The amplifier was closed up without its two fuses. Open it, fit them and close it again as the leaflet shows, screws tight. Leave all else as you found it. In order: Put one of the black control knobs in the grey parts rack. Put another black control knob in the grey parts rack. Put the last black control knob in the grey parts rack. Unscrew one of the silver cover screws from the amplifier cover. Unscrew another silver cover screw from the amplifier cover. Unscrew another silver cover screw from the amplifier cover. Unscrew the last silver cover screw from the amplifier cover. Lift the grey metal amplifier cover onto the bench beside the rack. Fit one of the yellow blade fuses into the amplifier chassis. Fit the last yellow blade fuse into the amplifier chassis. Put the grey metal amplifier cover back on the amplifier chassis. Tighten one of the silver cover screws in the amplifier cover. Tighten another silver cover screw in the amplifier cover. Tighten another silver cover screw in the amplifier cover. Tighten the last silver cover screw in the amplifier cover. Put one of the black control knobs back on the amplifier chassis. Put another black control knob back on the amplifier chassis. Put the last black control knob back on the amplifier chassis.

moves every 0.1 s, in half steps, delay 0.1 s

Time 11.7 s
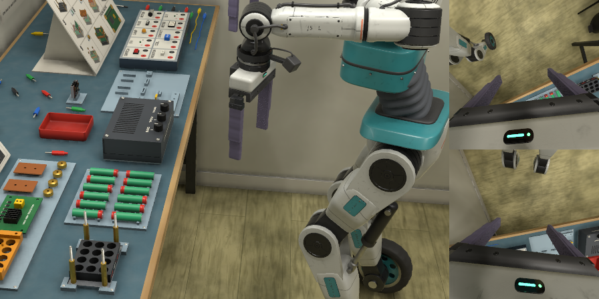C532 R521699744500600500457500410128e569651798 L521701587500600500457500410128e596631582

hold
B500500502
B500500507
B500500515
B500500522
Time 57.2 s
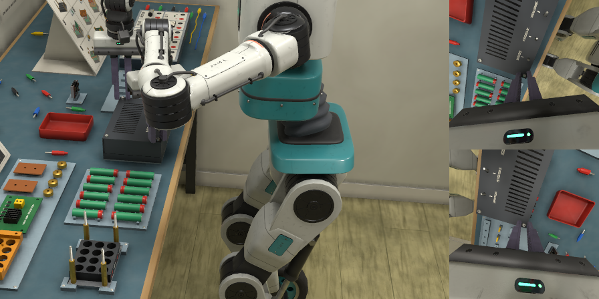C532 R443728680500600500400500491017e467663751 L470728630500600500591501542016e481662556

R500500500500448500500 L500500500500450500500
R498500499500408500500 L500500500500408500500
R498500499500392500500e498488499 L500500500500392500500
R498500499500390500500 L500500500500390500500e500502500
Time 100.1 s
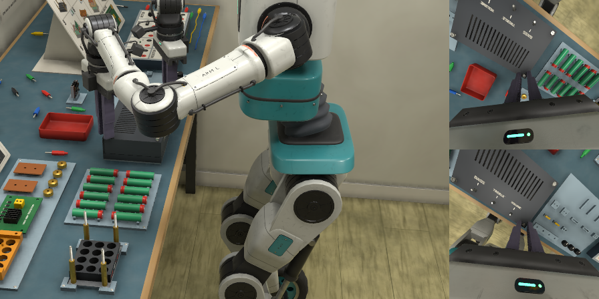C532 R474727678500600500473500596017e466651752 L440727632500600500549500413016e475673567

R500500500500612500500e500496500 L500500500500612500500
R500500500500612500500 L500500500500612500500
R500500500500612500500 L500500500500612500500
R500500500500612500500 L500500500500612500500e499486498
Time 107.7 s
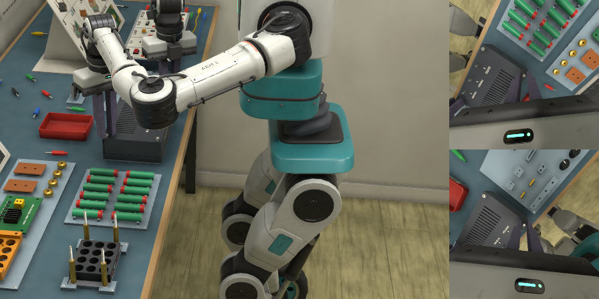C532 R474727678500600500595500533016e466653752 L440727632500600500416500446016e474669566

R500500500500612500500 L500498500500612500500
R500500500500612500500e499500498 L500498500500612500500
R500502500501612498500 L500500500500612500500
R500500500501612498500 L500502500500612500500
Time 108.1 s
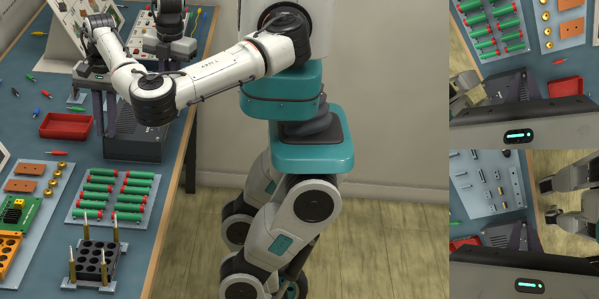C532 R474727678499600500586500449016e466653752 L440727632500600500404500529016e474667566

R500500500500612500500 L500500500500612500500e499488498
R500500500500612500500e500500500 L500500500500612500500
R502500501500612500500 L500500500502612501500
R500500500500612500500 L500500500502612501500
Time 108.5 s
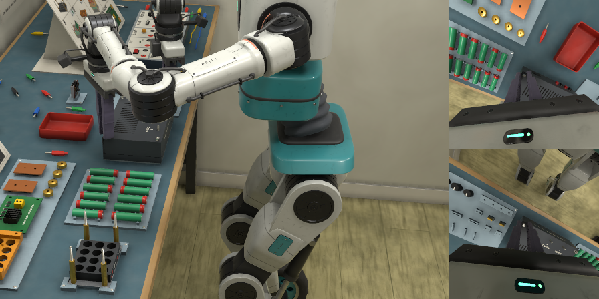C532 R474727678500600500517500402016e466654752 L440727632500600500460500591016e474665566

R500500500500612500500 L500500500500612500500
R500500500500612500500e500502500 L500500500500610500500
R500500500500612500500 L500500500500610500500
R500500500500604500500 L500500500500604500500e498488501
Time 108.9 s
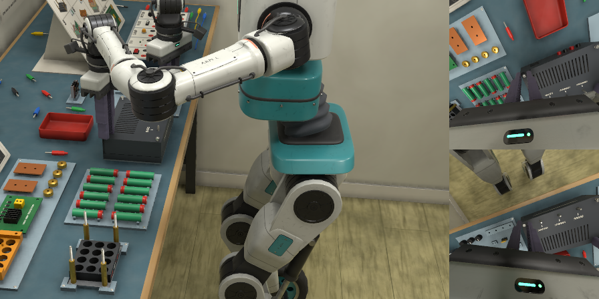C532 R474727678500600500436500423016e466655752 L440727632500600500543500590016e474664565

R500500500500564500500 L499500502500566500500
hold
hold
hold
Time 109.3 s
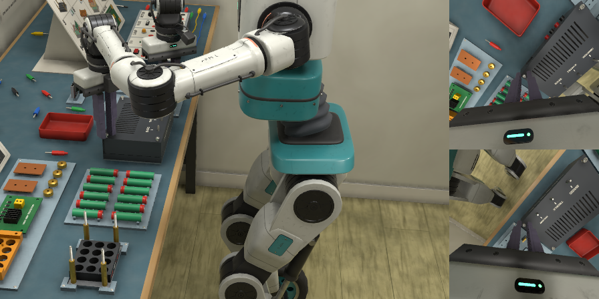C532 R474727678500600500412500453016e466656752 L440727632500600500575500567016e473662565

R500502500500498500484 L500500500500496500484
R500502500500494500500 L500500500500494500500
R500502500500492500500 L500500500500494500500
R500500500500486500500 L500500500500486500500
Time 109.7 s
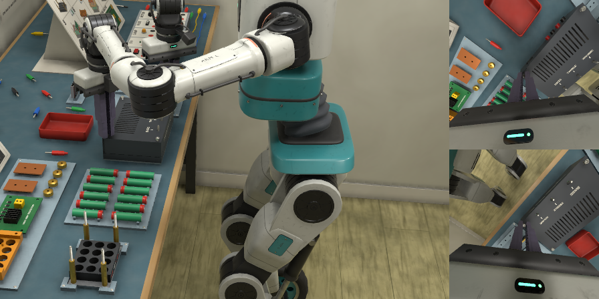C532 R474727678500600500413500450008e466656752 L440727632500600500572500569008e474663565

R500500500500448500500 L500500500500448500500
R500500500500408500500 L500500500500408500500
R500500500500392500500e499490502 L500500500500392500500
R500500500500390500500 L500500500500390500500
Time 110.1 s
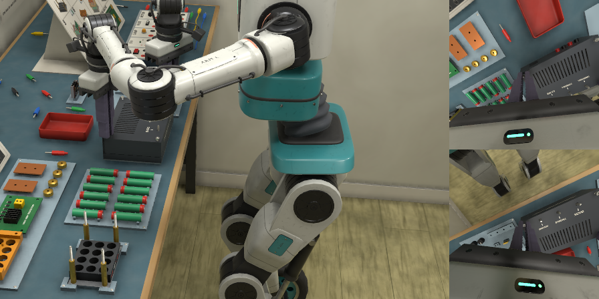C532 R474727678500600500447500415008e466656752 L440727632500600500531500595007e474664565

R500500500500390500500 L500500500500388500500e499502502
R500500500500388500500 L500500500500388500500
R500500500500388500500 L500500500500390500500
R500500500500388500500 L500500500500390500500
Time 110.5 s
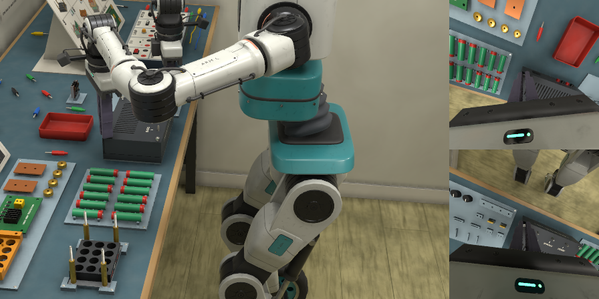C532 R474727678500600500529500404008e466654752 L440727632500600500449500586007e474665565

R500500500500388500500e499490498 L500500500500388500500
R500500500500388500500 L500500500500388500500
R500500500500390500500 L500500500500388500500e499504502
R500500500500390500500 L500500500500388500500
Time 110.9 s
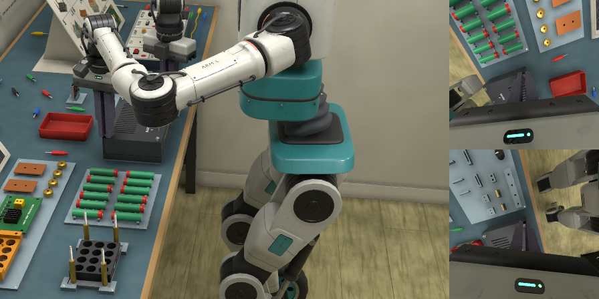C532 R474727678500600500592500460008e466653752 L440727632500600500401500517007e474667566

R500500500500388500500 L500500500500388500500
R500500500500388500500e501494498 L500500500500388500500
R500500500500388500500 L499500502500390500500
R500500500500388500500 L499500502501390498500
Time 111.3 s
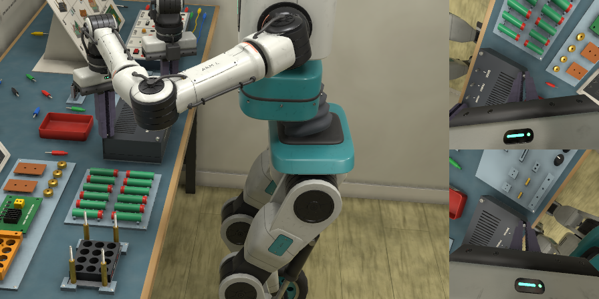C532 R474727678500600500590500543008e466652752 L440727632499600500423500436007e474669566

R500500500500388500500 L500500500501388498500e499504504
R500500500499390502500 L500500500500388500500
R500500500499390502500e500490500 L498500499499388502500
R500500500500388500500 L500500500500388500500
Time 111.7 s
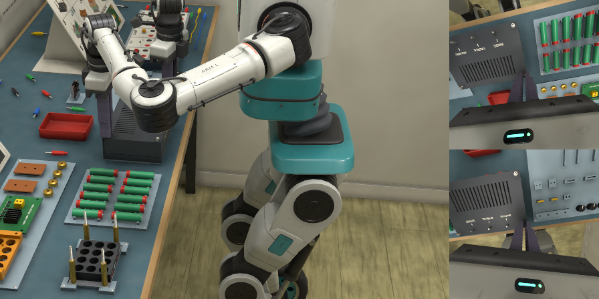C532 R474727678500600500527500596008e466652752 L440727632500600500498500400007e474670566

R500500500500388500500 L500500500500388500500
R500500500500388500500 L500500500500390500500
R500500500500388500500 L500500500500390500500
R500500500500388500500 L500500500500388500500e502512501
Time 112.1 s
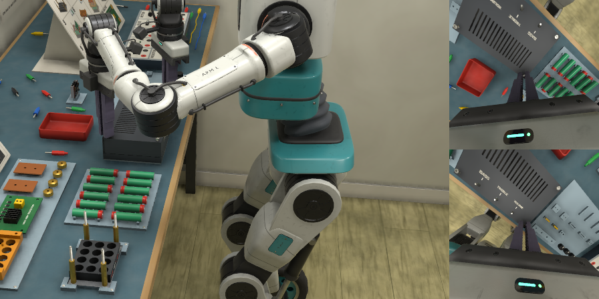C532 R474727678500600500444500583008e466651752 L440727632500600500574500433007e475673567

R500500500501390498500e500494500 L500500500500388500500
R500498500501398498500 L500500500500396500500
R500500500500436500500 L500500500500436500500
R500500500500478500500
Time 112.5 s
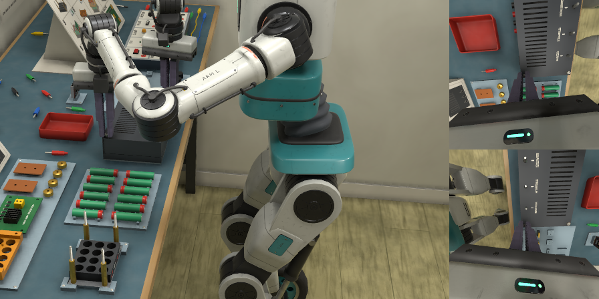C532 R474727678500600500402500519008e466650752 L440727632500600500600500505007e475676568

R500500500
L500500500500500500500
hold
R500500500500500500515 L500500500500500500515
R500500500500500500511 L500500500500500500511
hold
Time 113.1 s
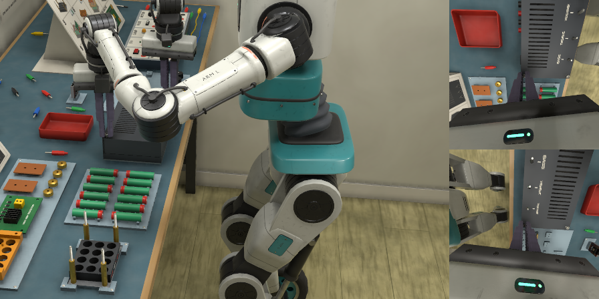C532 R474727678500600500401500515008e466650752 L440727632500600500600500509007e475677568

hold
hold
hold
R500498500 L500498500
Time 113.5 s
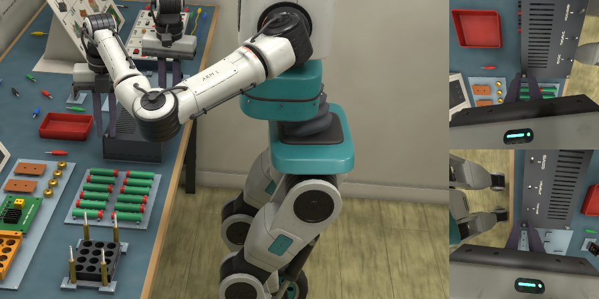C532 R474727678500600500401500515019e466650752 L440727632500600500600500509018e475677568

R500486500 L500486500
R498474501500508500500 L505474497e497484495
R482480512500548500500 L530478479500504500500e511470466
R470492521500592500500 L556492461500510500500e529476444
